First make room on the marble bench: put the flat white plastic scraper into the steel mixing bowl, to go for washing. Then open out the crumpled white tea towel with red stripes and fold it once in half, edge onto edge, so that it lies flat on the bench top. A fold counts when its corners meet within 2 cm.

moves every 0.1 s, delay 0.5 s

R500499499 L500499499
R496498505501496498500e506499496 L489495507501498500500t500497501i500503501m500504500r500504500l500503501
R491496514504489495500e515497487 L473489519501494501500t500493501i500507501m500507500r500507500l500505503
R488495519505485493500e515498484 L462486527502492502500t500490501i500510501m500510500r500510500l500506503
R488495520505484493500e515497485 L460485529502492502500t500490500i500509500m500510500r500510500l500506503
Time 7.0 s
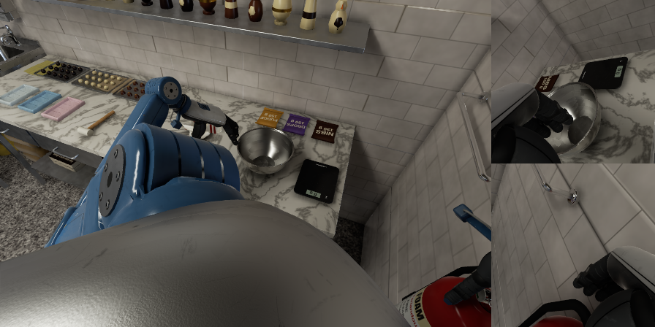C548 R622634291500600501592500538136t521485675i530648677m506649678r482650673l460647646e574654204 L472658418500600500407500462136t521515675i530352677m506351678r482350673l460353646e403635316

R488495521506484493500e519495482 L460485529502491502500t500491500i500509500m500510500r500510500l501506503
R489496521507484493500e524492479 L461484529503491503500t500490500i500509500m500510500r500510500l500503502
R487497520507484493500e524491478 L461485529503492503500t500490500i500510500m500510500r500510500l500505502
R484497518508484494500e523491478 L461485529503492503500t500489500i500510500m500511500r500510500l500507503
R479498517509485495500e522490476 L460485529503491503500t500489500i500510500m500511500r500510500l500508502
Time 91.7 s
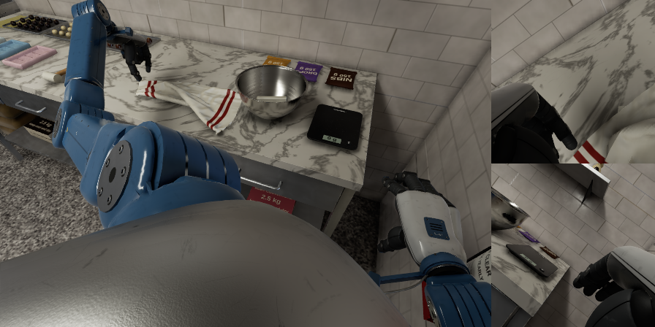C548 R586630329513582556518443580136t521485675i530649677m506649678r482650673l460647646e594649173 L394627497502600498475498403032t521470677i521397678m509438605r486443594l469445584e404595365

hold
hold
hold
hold
hold
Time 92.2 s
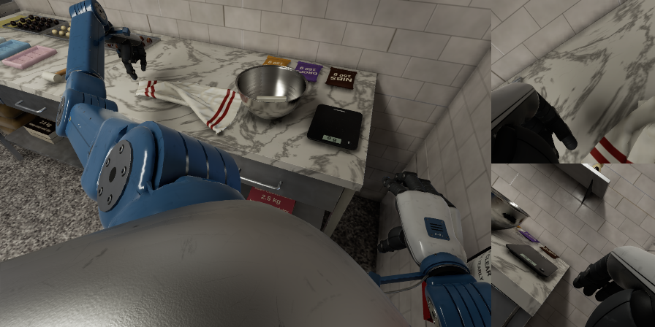C548 R586630329513582556518443580136t521485675i530649677m506649678r482650673l460647646e594649173 L389628501500600499478499402032t521470677i521397678m509438605r486443594l469445584e406590370

L499513499
L498527500
L497529500
L498521500
L499511498
L500504498
L500501498
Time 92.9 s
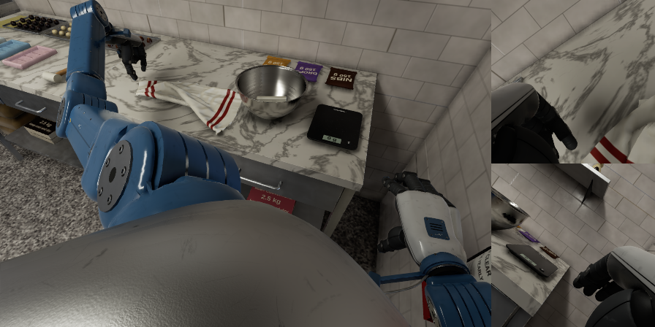C548 R586630329513582556518443580136t521485675i530649677m506649678r482650673l460647646e594649173 L389630501500600500478499402032t521470677i521397678m509438605r486443594l469445584e406591369

hold
hold
R499499500
Lt500498500
Lt500495500i500504500
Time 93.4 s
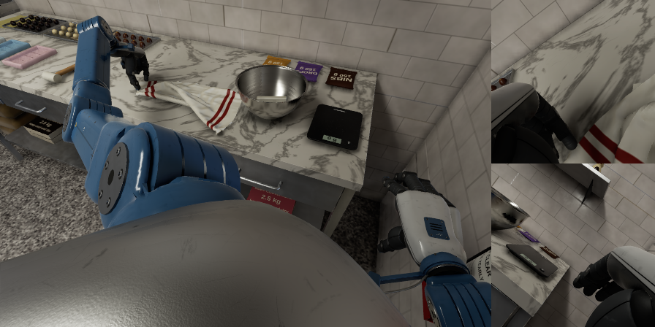C548 R586630329513582556518443580136t521485675i530649677m506649678r482650673l460647646e594649173 L388640502500600499479499402032t521470677i521397678m509438605r486443594l469445584e408594369

hold
Lt500495500i500504500
Lt500496500i500504500
Lt500496500i500505500
Lt500496500
Lt500496500i500505500
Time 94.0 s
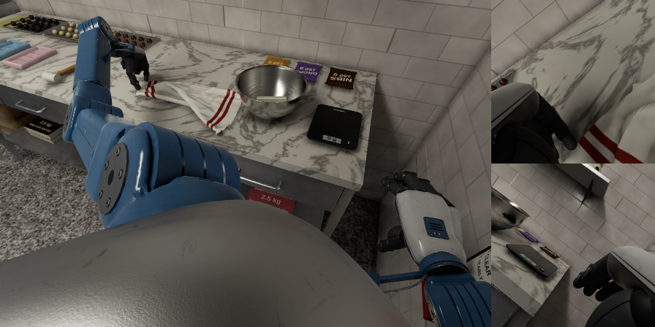C548 R586630329513582556518443580136t521485675i530649677m506649678r482650673l460647646e593649174 L388640502500600500479499402030t521468677i521397678m509438605r486443594l469445584e408594369

Lt500496500i500505500
Lt500496500i500506500
Lt500496500i500506500
Lt500496500i500507500
Lt500496500i501507500
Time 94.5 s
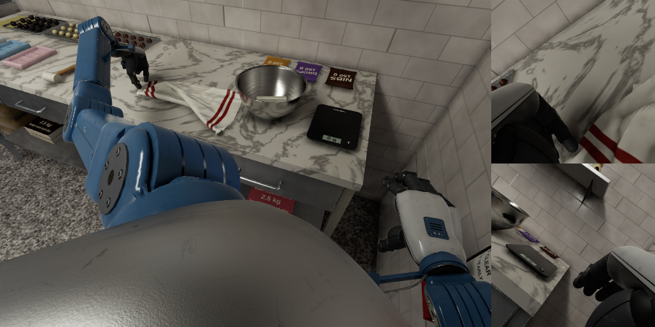C548 R586630329513582556518443580136t521485675i530649677m506649678r482650673l460647646e593649174 L388640502500600500478500402021t521462677i521401678m509438605r486443594l469445584e408594369

Lt500496500i501508499
Lt500496500i501509499
Lt500496500
Lt500496500i501505500
Lt500495500i501505500
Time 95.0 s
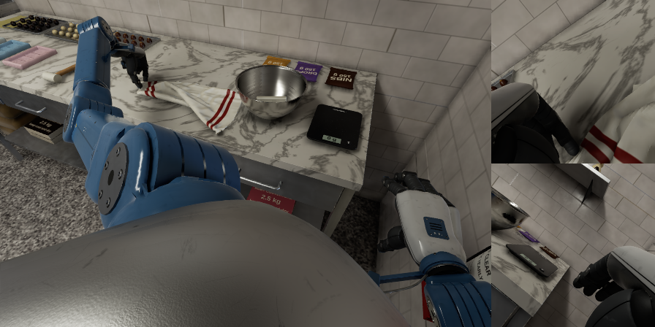C548 R586630329513582556518443580136t521485675i530649677m506649678r482650673l460647646e593649174 L388640502500600500478500402013t521456677i521407679m509438605r486443594l469445584e408594369

Lt500495500i501505500
Lt500495500i501506500
Lt500495500i501506500
Lt500495500i501507500
Lt500494499i501508498
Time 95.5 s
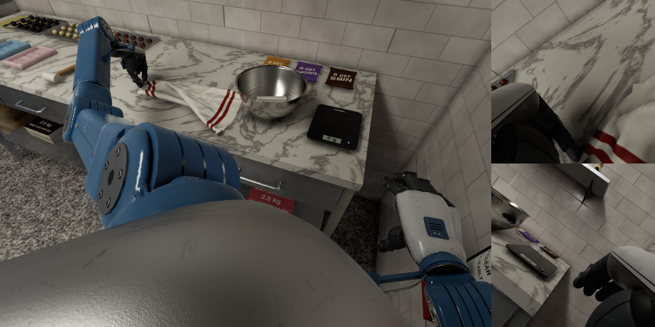C548 R586630329513582556518443580136t521485675i530649677m506649678r482650673l460647646e593649174 L388640502500600500479500402001t521450677i522417678m509438606r486443594l469445584e408594369

Lt500493499i501508498
Lt500494498i501508498
Lt501488496i502513496m500500497r500500497l501499498
Lt501482494i503520493m500501495r500500496l501499496
Lt501481494i503521493r500500496
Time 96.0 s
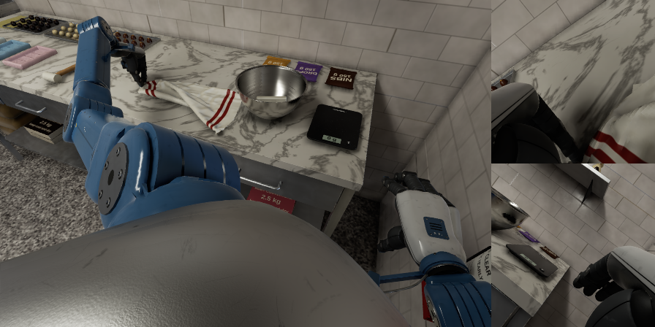C548 R586630329513582556518443580136t521485675i530649677m506649678r482650673l460647646e593649174 L388640502500600500479500402000t522444677i523422680m509438606r486443594l469445584e408594369

Lm500500495r500500496l501499496
Lm500500495r500500496l501499497
Lm500500496r500499496l501499497
Lm500500496r500499496l500499497
Lm500500496r499499496l500499497
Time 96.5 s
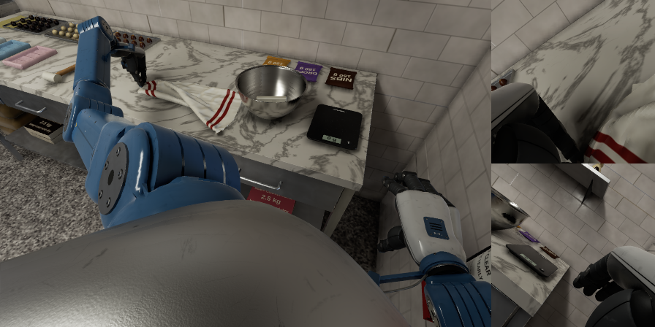C548 R586630329513582556518443580136t521485675i530649677m506649678r482650673l460647646e593649174 L388640502500600499478499402000t521443677i523424679m509438602r486443591l470444582e408594369

Lm500500496r499499496l500499497
Lm500499496l500499497
Lr500498498l500499498
Lm500498498r500498498
hold
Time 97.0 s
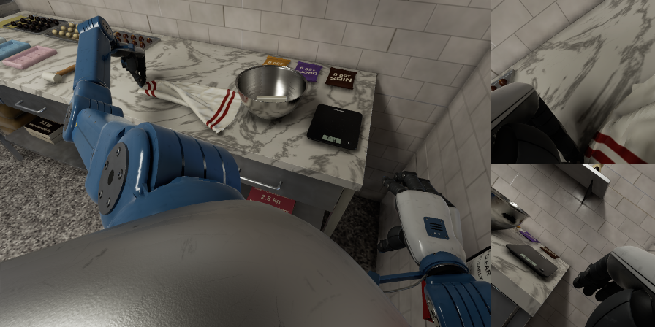C548 R586630329513582556518443580136t521485675i530649677m506649678r482650673l460647646e593649174 L388640502500600499478499402000t521444678i523425679m509438595r486442585l470442576e408594370

Lr499498499
hold
hold
hold
hold
hold
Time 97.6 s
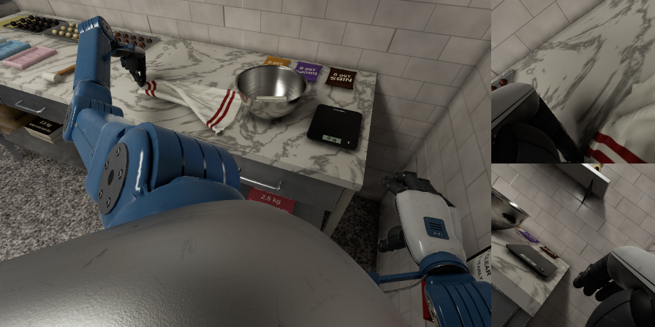C548 R586630329513582556518443580136t521485675i530649677m506649678r482650673l460647646e593649174 L388640502500600499478499402000t521444678i523425679m509436589r485439580l469440572e408594370

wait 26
L499486497
L500470495501500500500e493491498
L503458493503499499500
L505454488504499499500
L507453484504499499500
L508453482504498499500
L508454480505498498500
L508455476505498498500
L509456472505498498500
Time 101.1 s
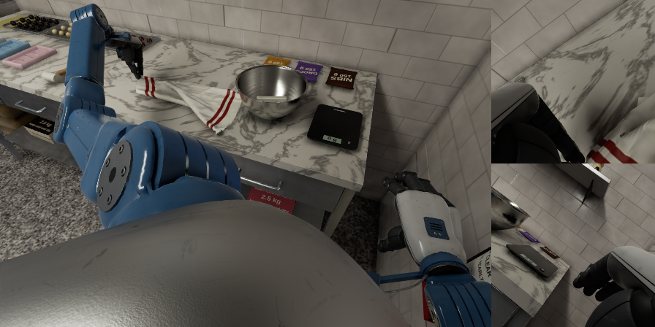C548 R586630329513582556518443580136t521485675i530649677m506649678r482650673l460647646e594649173 L389628500500600502480503402000t521444678i523426679m509436589r485439580l469440572e405593367

L510457470506498498500
L510458469506498498500e492507485
L510459469505498498500e492504486
L510459469505498498500
L509459469506498498500
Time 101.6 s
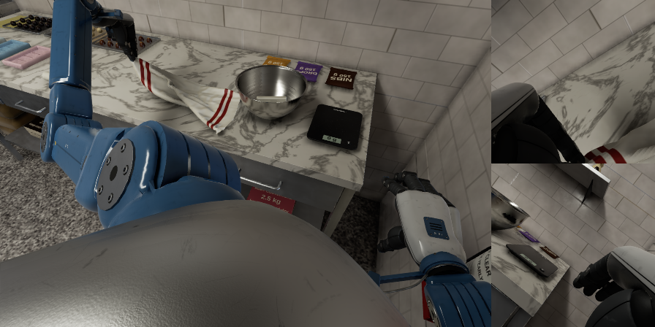C548 R586630329513582556518443580136t521485675i530649677m506649678r482650673l460647646e594649173 L393603490501599514484514402000t521445678i523426679m509436589r485439580l469440572e399597358

L510459468506498498500
L509461468505498499500t501479493
L503468471504499499500
L496479474502499499500
L486494478
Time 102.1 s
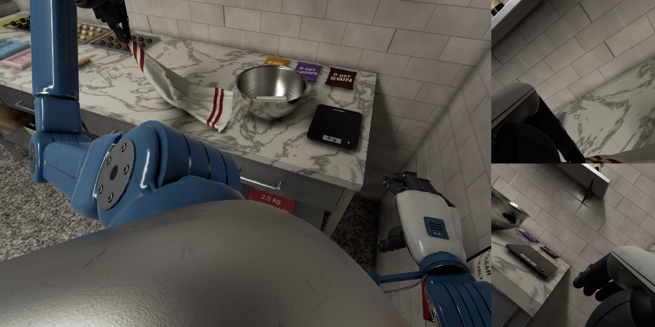C548 R586630329513582556518443580136t521485675i530649677m506649678r482650673l460647646e594649174 L399581475502596527489527404000t521445678i523426678m509436589r485439580l469440572e394603349

L478507483
L479511489498500499500
L484509493
L492504496
L497501497499500500500
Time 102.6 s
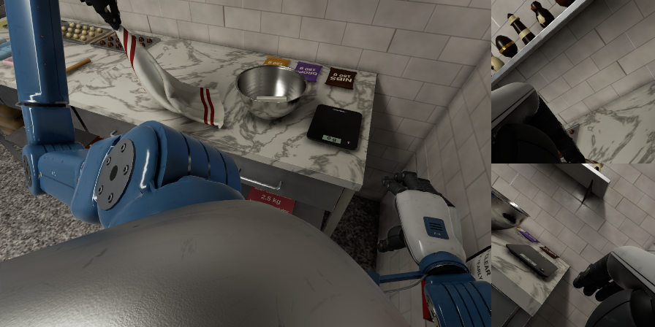C548 R586630329513582556518443580136t521485675i530649677m506649678r482650673l460647646e593649174 L400565460502593536492536407000t521445678i523426678m509436589r485439580l469440572e392605344

L500498498
hold
Li503519493
hold
hold
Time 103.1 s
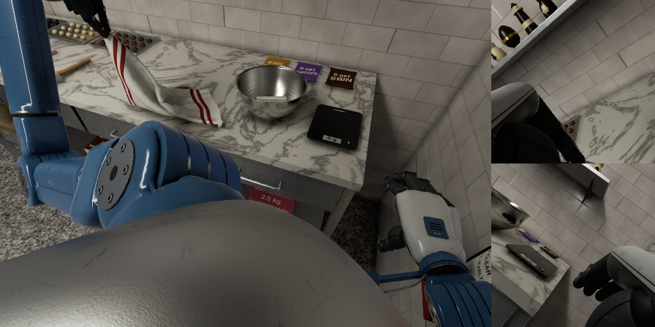C548 R586630329513582556518443580136t521485675i530649677m506649678r482650673l460647646e594649174 L393570456503594534493534406000t521445678i523426678m509436589r485439580l469440572e392608339

hold
hold
hold
hold
L499499498
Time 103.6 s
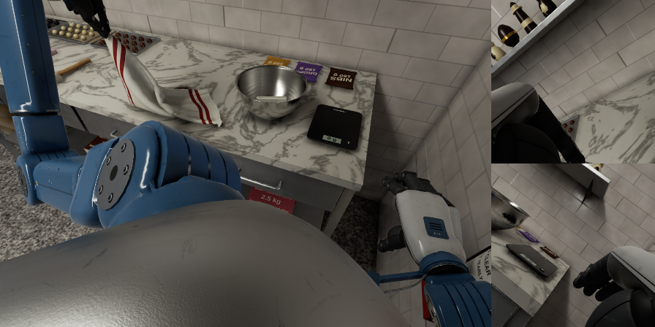C548 R586630329513582556518443580136t521485675i530649677m506649678r482650673l460647646e594649174 L393570456503594534493534406000t521445678i523426678m509436589r485439580l469440572e391608339

hold
hold
hold
hold
hold
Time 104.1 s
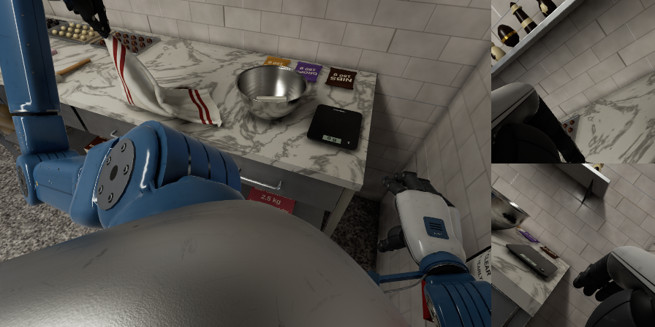C548 R586630329513582556518443580136t521485675i530649677m506649678r482650673l460647646e594649174 L393570456503594534493534406000t521445678i523426678m509436589r485439580l469440572e391607339

hold
hold
hold
hold
hold
hold
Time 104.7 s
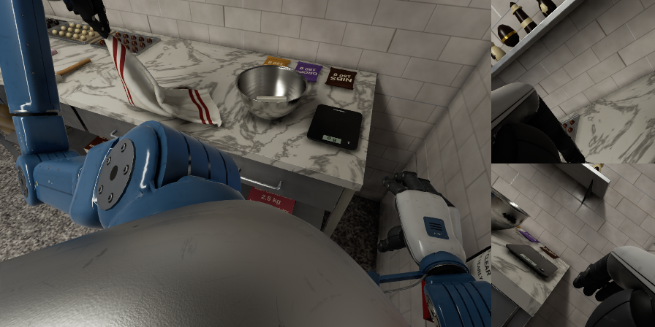C548 R586630329513582556518443580136t521485675i530649677m506649678r482650673l460647646e594649174 L393570456503594534493534406000t521445678i523426678m509436589r485439580l469440572e391608339

hold
hold
hold
hold
hold
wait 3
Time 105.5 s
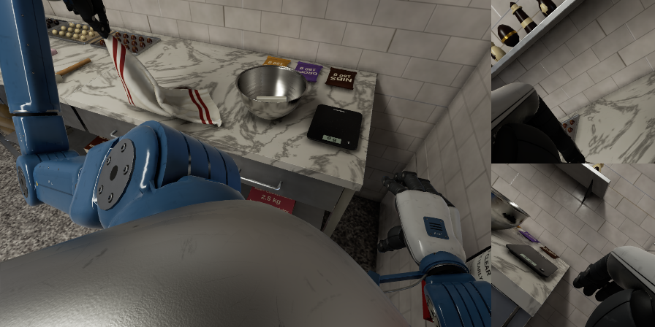C548 R586630329513582556518443580136t521485675i530649677m506649678r482650673l460647646e594649174 L393570456503594534493534406000t521445678i523427678m509436589r485439580l469440572e391608339

hold
hold
hold
hold
hold
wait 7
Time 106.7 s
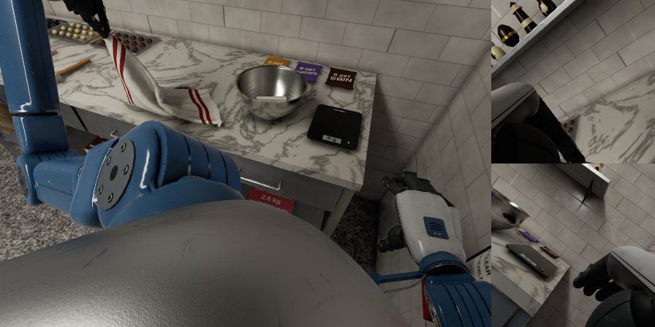C548 R586630329513582556518443580136t521485675i530649677m506649678r482650673l460647646e594649174 L393570456503594534493534406000t521446678i523427678m509436589r485439580l469440572e391608339

hold
hold
hold
hold
hold
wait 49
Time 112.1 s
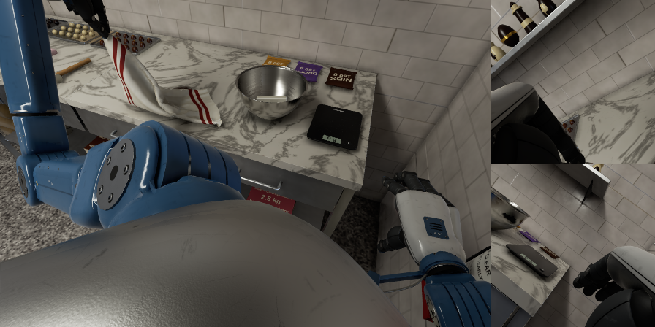C548 R586630329513582556518443580136t521485675i530649677m506649678r482650673l460647646e594649174 L393570456503594534493534406000t521446678i524427678m509436589r485439580l469440572e391608339

hold
hold
hold
hold
hold
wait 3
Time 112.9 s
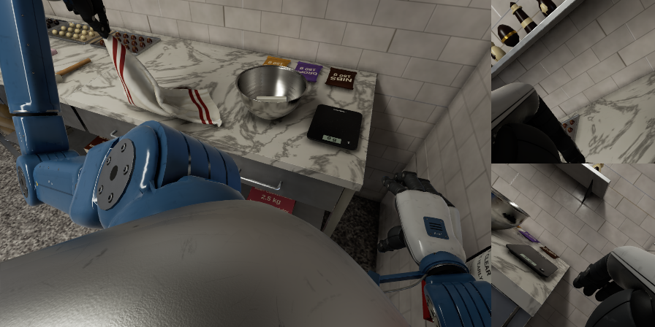C548 R586630329513582556518443580136t521485675i530649677m506649678r482650673l460647646e594649174 L393570456503594534493534406000t521446678i524427678m509436589r485439580l469440572e391608339

hold
hold
hold
hold
hold
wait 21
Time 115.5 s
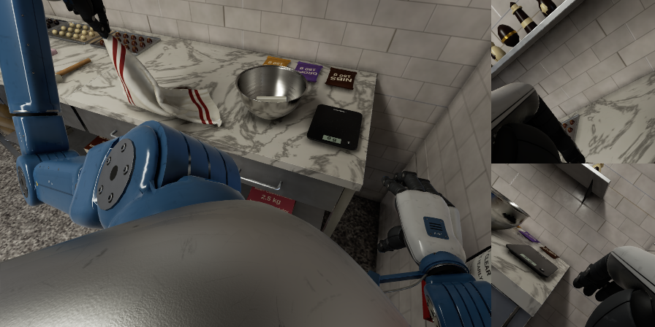C548 R586630329513582556518443580136t521485675i530649677m506649678r482650673l460647646e594649174 L393570456503594534493534406000t521446678i524427678m509436589r485439580l469440572e391608339

hold
hold
hold
hold
hold
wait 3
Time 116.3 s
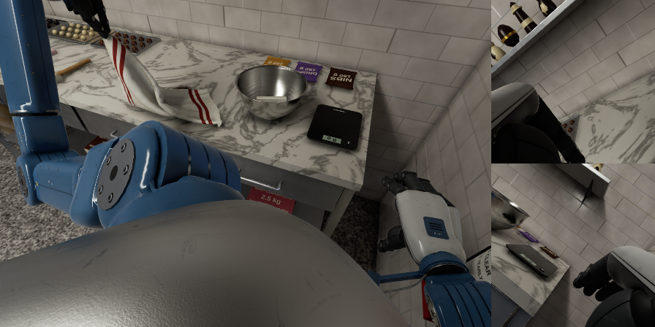C548 R586630329513582556518443580136t521485675i530649677m506649678r482650673l460647646e594649174 L393570456503594534493534406000t521446678i524427678m509436589r485439580l469440572e391608339

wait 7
L479497507501501503500
L459495515502502506500
L450495519503502506500
L452497520504502507500
L459504522503502508500
L469511526502502508500
L482522531501503507500t502478493
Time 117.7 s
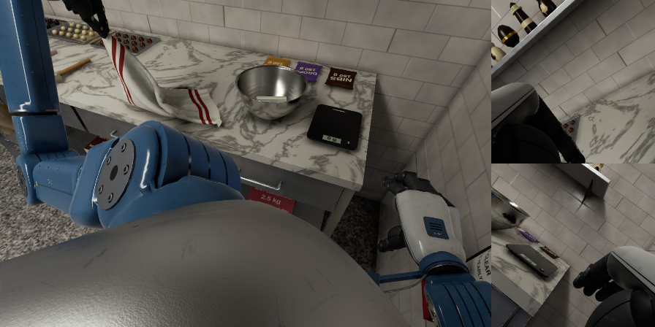C548 R586630329513582556518443580136t521485675i530649677m506649678r482650673l460647646e593649174 L389570457501594534492534406000t521446678i524427678m509436589r485439580l469440572e390606339

L492531535500504507500
L501535536501505507500
L507535536501505507500
L512535535501506506500
L515535535501506506500
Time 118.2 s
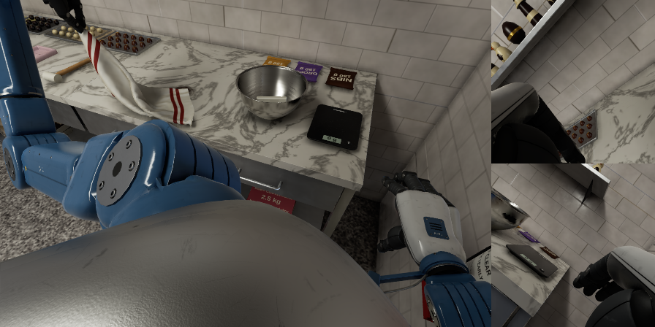C548 R586630329513582556518443580136t521485675i530649677m506649678r482650673l460647646e594649174 L367572470492593537482535408000t521446678i524427678m509436589r485439580l469440572e389597344

L515535535502507506500
L515535535502507506500
L516536534501507505500
L517537533501507505500
L517537532501507504500
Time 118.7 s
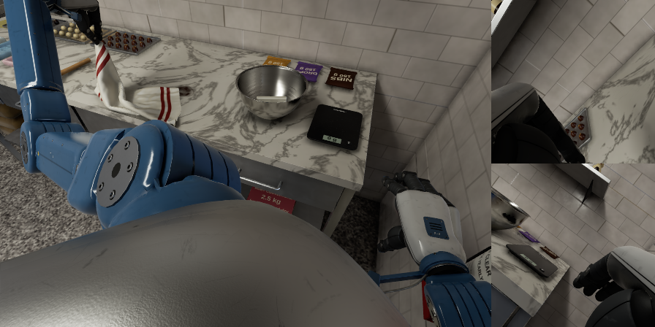C548 R586630329513582556518443580136t521485675i530649677m506649678r482650673l460647646e594649174 L368591490486592536469531410000t521446678i524427678m509436589r485439580l469440572e393596352

L518537530501506503500
L518538528501506503500
L517537525501507503500
L514532521501507502500
L511526516501505501500
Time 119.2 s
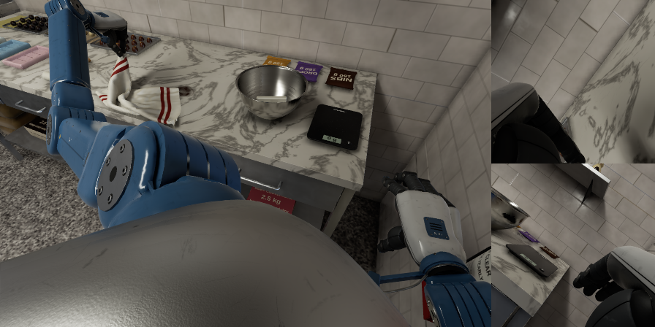C548 R586630329513582556518443580136t521485675i530649677m506649678r482650673l460647646e594649173 L376611510482591538455526415000t521447679i524427678m509436589r485439580l469440572e402595363

L507517509501503500500
L504509503501502500500
L502502499
hold
hold
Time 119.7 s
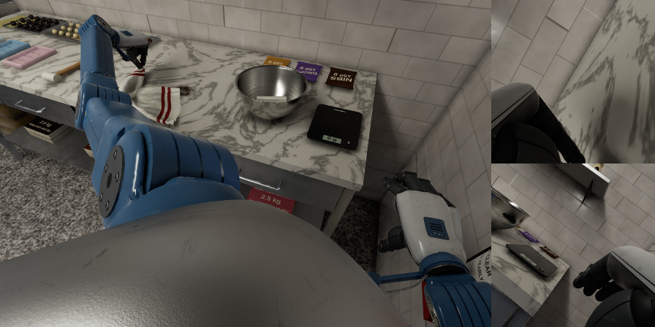C548 R586630329513582556518443580136t521485675i530649677m506649678r482650673l460647646e593649173 L385632525482590539443523421000t521447679i524427678m509436589r485439580l469440572e415588377

hold
hold
hold
L501498496
L501497495
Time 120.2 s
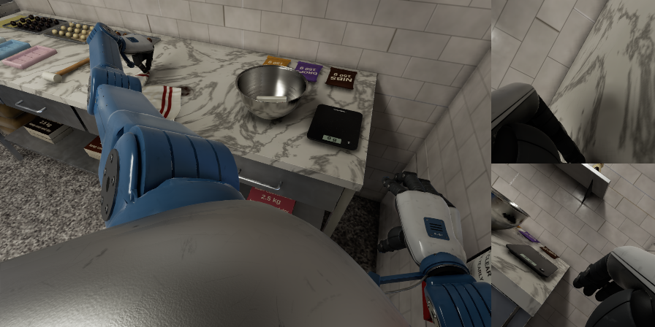C548 R586630329513582556518443580136t521485675i530649677m506649678r482650673l460647646e593649173 L387638528483590541440524423000t521447679i524427678m509436589r485439580l469440572e420583383

hold
hold
hold
hold
hold
hold
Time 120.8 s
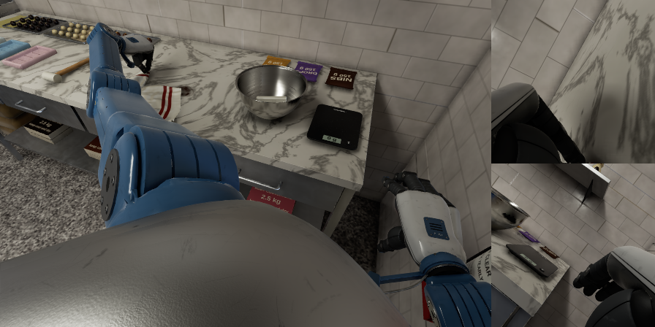C548 R586630329513582556518443580136t521485675i530649677m506649678r482650673l460647646e593649173 L387638528483590541440524423000t521447679i524427678m509436589r485439580l469440572e419585382

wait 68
Lt502478493i503517494
Lt502490496i501504498m500501504r500501502l501501502
Lt501511499i499483501m500501508r500503508l502503507
Lt501524499i498470501m500502514l501502506
Lt500525499i497469499m500502511l501502508
Lt500514499i499483499r500500503l500501506
Lm499500502r500500503l500502504
Lr500500503l500501502
Lm500499501r500500503
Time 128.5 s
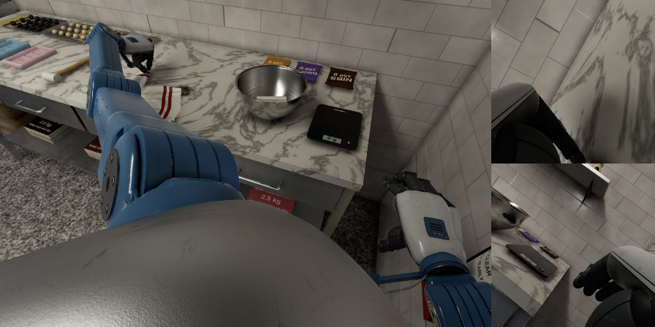C548 R586630329513582556518443580136t521485675i530649677m506649678r482650673l460647646e593649173 L387638528483590541440524423002t522451677i523420679m509437596r485441585l470443577e419585382

hold
Lr500501502
hold
hold
hold
L501494497
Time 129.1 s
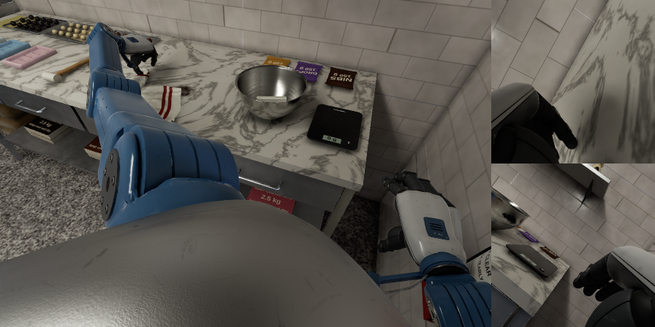C548 R586630329513582556518443580136t521485675i530649677m506649678r482650673l460647646e593649173 L387638528483590541440524423033t522471676i522395678m509438605r486442592l469445585e419585382

L502481497
L503470495500499499500
L510469490498495498500
L516477484495491497500
L524485480494488496500
L529490476493485495500
L530493475493484495500e495520485
L530493475493484495500
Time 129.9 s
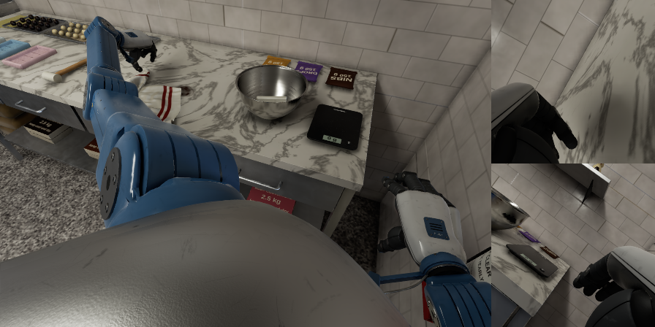C548 R586630329513582556518443580136t521485675i530649677m506649678r482650673l460647646e593649173 L388631527484590541441524423033t522471676i522395678m509438605r486443594l469445585e417586380

L529494475492484494500
L528495475492484494500
L525498475493484494500
L522501475494483493500
L519504475495483493500
